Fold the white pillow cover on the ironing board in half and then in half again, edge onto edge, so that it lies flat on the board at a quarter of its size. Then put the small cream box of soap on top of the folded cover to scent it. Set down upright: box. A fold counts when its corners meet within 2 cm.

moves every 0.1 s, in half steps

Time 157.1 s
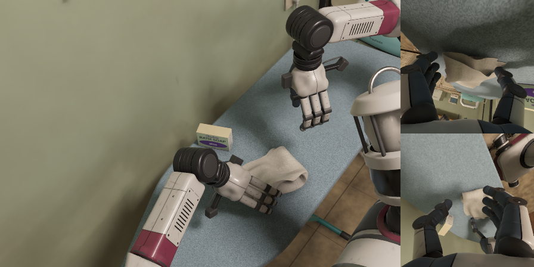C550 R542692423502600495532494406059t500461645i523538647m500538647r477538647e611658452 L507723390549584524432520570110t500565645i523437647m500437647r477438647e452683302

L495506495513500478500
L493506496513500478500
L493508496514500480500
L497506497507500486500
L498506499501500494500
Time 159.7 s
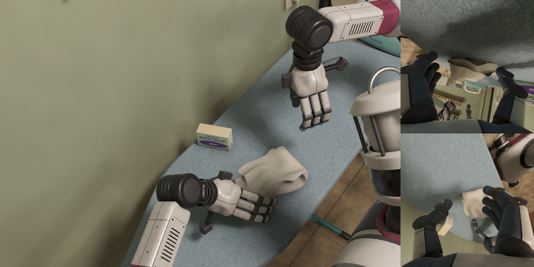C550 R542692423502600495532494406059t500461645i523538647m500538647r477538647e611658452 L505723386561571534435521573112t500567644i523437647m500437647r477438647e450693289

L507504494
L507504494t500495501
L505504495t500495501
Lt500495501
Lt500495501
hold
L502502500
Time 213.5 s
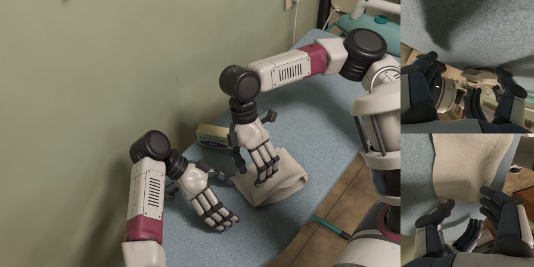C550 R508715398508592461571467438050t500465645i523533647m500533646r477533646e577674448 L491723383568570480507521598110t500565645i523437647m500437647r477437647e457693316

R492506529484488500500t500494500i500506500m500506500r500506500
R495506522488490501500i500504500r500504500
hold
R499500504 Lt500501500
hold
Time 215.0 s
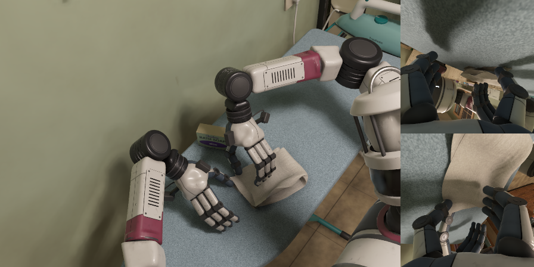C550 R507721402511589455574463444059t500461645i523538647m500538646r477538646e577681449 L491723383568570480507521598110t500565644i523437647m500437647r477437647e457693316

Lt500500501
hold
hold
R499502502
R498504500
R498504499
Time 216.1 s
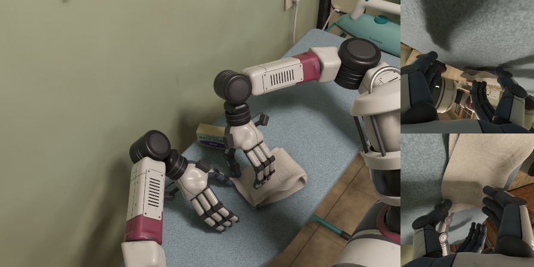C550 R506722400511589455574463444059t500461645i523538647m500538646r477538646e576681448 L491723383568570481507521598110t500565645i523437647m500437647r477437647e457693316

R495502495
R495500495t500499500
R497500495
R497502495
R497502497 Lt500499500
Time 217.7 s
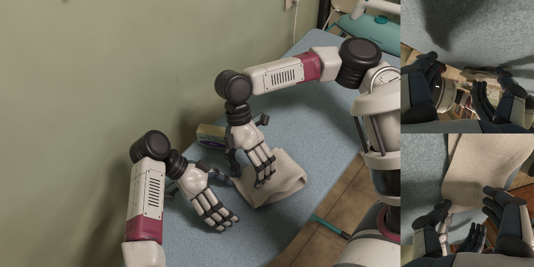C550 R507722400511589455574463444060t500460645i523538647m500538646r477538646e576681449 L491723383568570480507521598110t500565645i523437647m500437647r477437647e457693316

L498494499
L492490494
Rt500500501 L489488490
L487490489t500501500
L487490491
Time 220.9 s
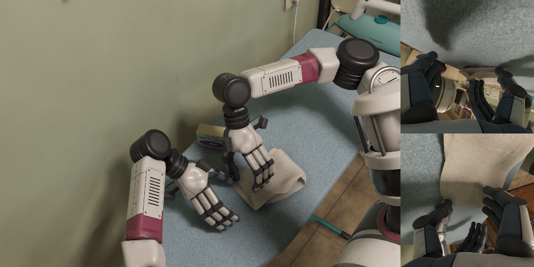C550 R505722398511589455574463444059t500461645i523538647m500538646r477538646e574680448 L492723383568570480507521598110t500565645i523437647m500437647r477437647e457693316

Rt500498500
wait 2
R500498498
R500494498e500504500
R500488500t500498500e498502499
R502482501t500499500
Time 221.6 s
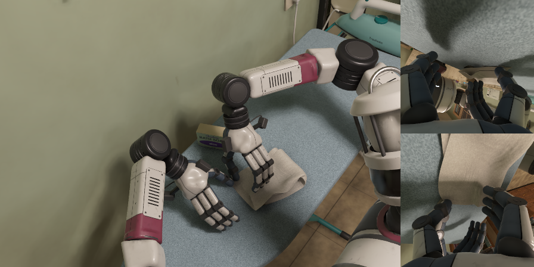C550 R505721397511589455574463444060t500460645i523538647m500538646r477538646e574680447 L492723383568570480507521598110t500565645i523437647m500437647r477437647e457693316

R508474506t500501500
R515466511t500501500
R518464516 Lt500499500
R518466516
R513478511
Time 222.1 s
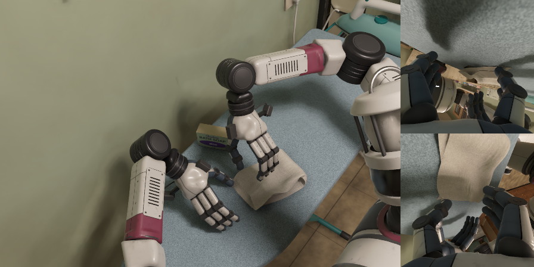C550 R509712400511589455574463444060t500460645i523538647m500538646r477538646e577676448 L492723383568570480507521598110t500565645i523437647m500437647r477437647e457693316

hold
hold
hold
R496496507502506501500t500497500i500503500m500503500r500503500
R491490514506514501500
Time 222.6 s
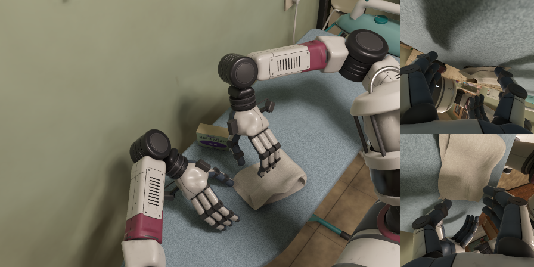C550 R509711402509589456573464442062t500459645i523539647m500539646r477539646e578675449 L492723383568570480507521598110t500565645i523437647m500437647r477437647e457693316

R489486521509522502500i500503500
R486484526511528502500t500499500
R484482528513532501500e508482500
R483480531515534501500e506480499
R481482531514534499500
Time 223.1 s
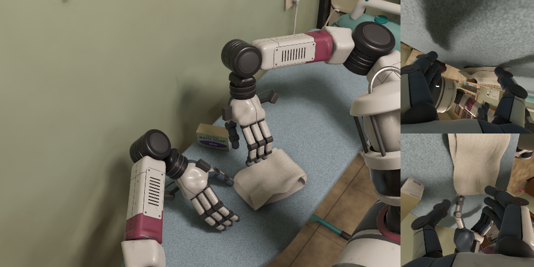C550 R505706409498594465554472421065t500458645i523541647m500541646r477540646e581670449 L492723383568570480507521598110t500565645i523437647m500437647r477437647e457693316

R479484534514534499500
R477488532514534497500
R475490535514534497500
R475494533514534497500
R475498533513534495500
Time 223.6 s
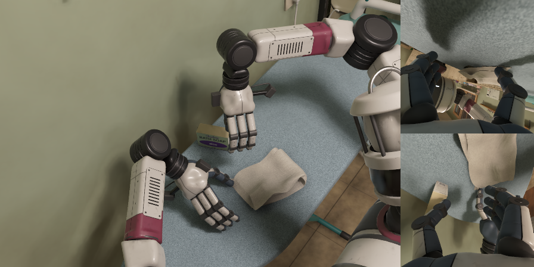C550 R499704417492597477528480406065t500458645i523541647m500541646r477540646e580664446 L492723383568570480507521598110t500565645i523437647m500437647r477437647e457693316

R473500533513534495500e480488486
R473504533513534493500e478492485
R473506533513534493500e475490481
R472506531513534493500e475488479
R472506531512534491500e465490475
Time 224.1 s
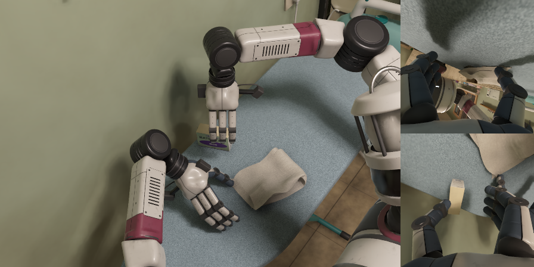C550 R491704427494600492493492401065t500458645i523541647m500541646r477540646e573660442 L492723383568570480507521598110t500565645i523437647m500437647r477437647e457692316

R473506533510534491500e465494475
R474506529508530492500
R479504524507526494500
R483504516507520494500
R489504513505514495500
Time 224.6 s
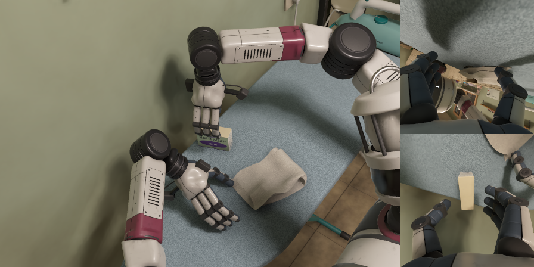C550 R486706434500600499469499405065t500458645i523541647m500541646r477540646e565659435 L492723383568570480507521598110t500565645i523437647m500437647r477437647e457692316

R494502508
hold
hold
hold
R500518498t500501500i500499500m500499500
R500538498i500499500 Lt500499501
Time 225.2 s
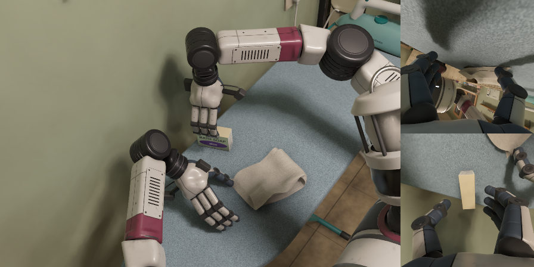C550 R485707434501600500468500405065t500458645i523541647m500541646r477540646e564660434 L492723383568570480507521598110t500565645i523437647m500437647r477437647e457692316

R500554500t500504500i500498500m500498500r500498500
R500554500t500502500i500498500m500498500e504528516
R500546500t500503500m500498500r500498500
R500532500t500501500i500499500m500500501r500500501
R500516500i500499500m500499500r500499500
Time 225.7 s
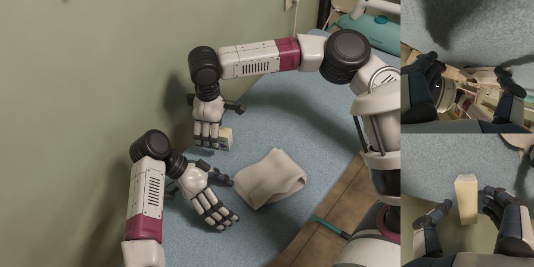C550 R485719434501600500468500405060t500460645i523539647m500539647r477539647e564666437 L491723383568570481507521598109t500564645i523437647m500437647r477437647e457693316

hold
hold
hold
Rt500505500i500495500m500495500r500495500 Lt500500499
hold
Rt500505500i500495500m500495500r500495500
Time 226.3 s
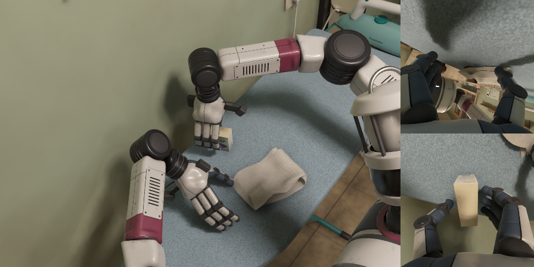C550 R485720434501600500468500405052t500464645i523535647m500534646r477534647e564666438 L492723383568570480507521598110t500565645i523437647m500437647r477437647e457693316

Rt500505500i500495500m500495500r500495500
Rt500505500i500495500m500495500r500495500
Rt500505500i500495500m500495500r500495500
Rt500505500i500495500m500495500r500495500 Lt500500501
Rt500506500i500495500m500495500r500495500
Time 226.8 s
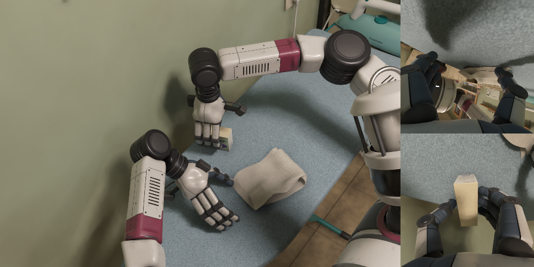C550 R485720434501600500468500405039t500470645i523528647m500527647r477527647e564666438 L492723383568570480507521598110t500565645i523437647m500437647r477437647e457693316

Rt500506500i500494500m500495500r500495500
Rt500506500i500495500m500495500r500495500
Rt500506500i500494500m500495500r500495500
Rt500501500i500499500m500501500r500498500
Rt500504498i500498499m500499499
Rt500508497i500497498m500497499r500498499
Rt500510497i500495499m500495499r500496499
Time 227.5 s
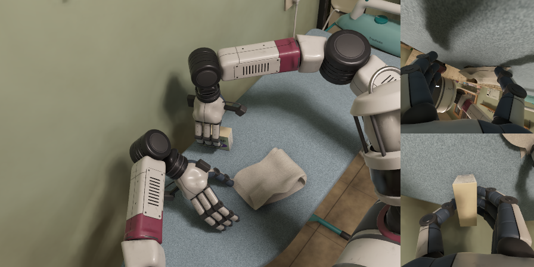C550 R485720434501600500468500405031t500475645i523523647m500524646r477523647e564666438 L492723383568570480507521598110t500565645i523437647m500437647r477437647e457693316

Ri500495499
hold
hold
R500490500
R500476498
R503460495 Lt500500499
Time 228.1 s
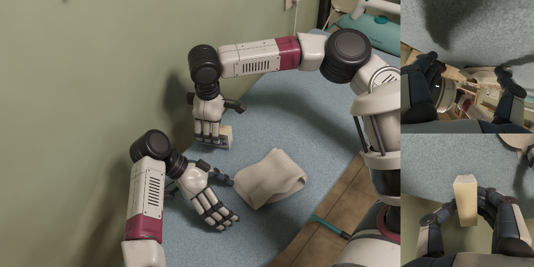C550 R485716434501600500468500405030t500476645i523523647m500523647r477523647e564665437 L491723383568570480507521598110t500565645i523437647m500437647r477437647e457693316

R511452487
R528454469
R544462451e534476514
R554470440e541480519
R557480435e539484517
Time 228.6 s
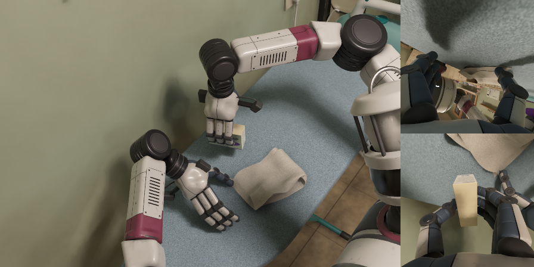C550 R494707425500600500468500405030t500476645i523523647m500523647r477523647e571658439 L492723383568570480507521598110t500565644i523437647m500437647r477437647e457693316

R556488433
R556494433 Lt500500501
R557500435
R555508438
R545514448e516500508
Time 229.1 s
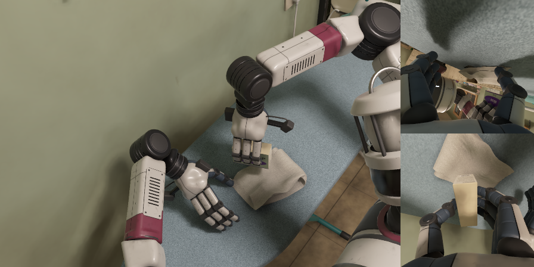C550 R509706407500600501468501405030t500476645i523523647m500523647r477523647e580653442 L492723383568570480507521598110t500565645i523437647m500437647r477437647e457693316

R534518461
R518522479
R506522492
R500514500
hold
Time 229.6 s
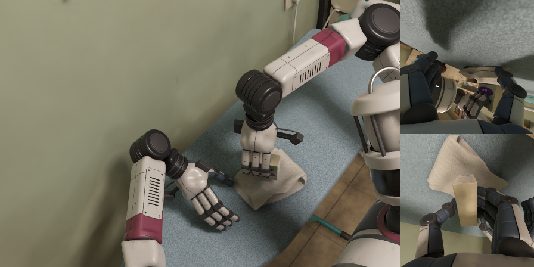C550 R513711402501600500468500405030t500476645i523523647m500523647r477523647e581654443 L492723383568570480507521598110t500565645i523437647m500437647r477437647e457693316

Rr500495499
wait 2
R500504500
R500508500
R500510500
R498510500
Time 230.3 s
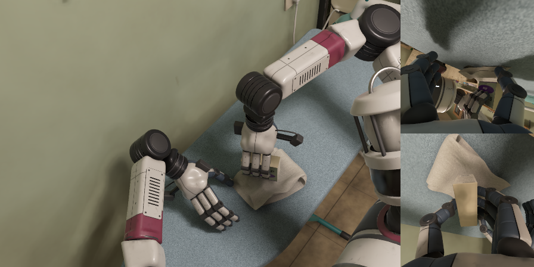C550 R513712402501600500468500405030t500476645i523523647m500523647r477523647e581655443 L492723383568570480507521598110t500565645i523437647m500437647r477437647e457693316

R498510500
R500512500
R500512500
R500510500
R500510500
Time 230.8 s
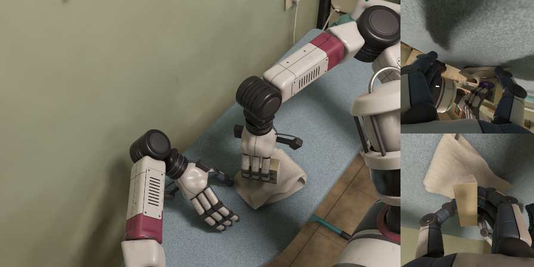C550 R513715402501600500468500405030t500476645i523523647m500523647r477523647e581656444 L492723383568570480507521598110t500565645i523437647m500437647r477437647e457693316

R500510500
R500510500 Lt500500499
R500510500
R500510500
R500510500
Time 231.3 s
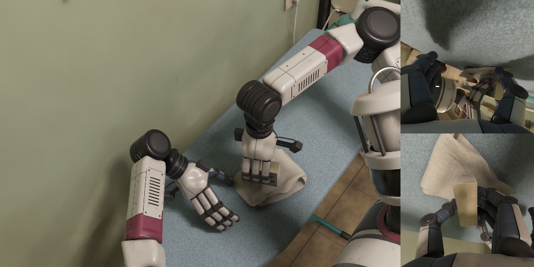C550 R513718402501600500468500405030t500476645i523523647m500523647r477523647e580657444 L492723383568570480507521598110t500565644i523437647m500437647r477437647e457693316

R500510500
R499510502 Lt500499501
R500498500 L500500500500500500500
Lt500499501
R498500500
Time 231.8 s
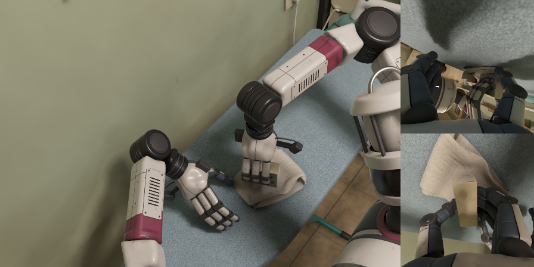C550 R513718402501600500468500405030t500476645i523523647m500523647r477523647e580657444 L492723383568570481507520598110t500564645i523437647m500437647r477437647e457693316

hold
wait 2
L500498500
L500492500
L498488499
L493486497
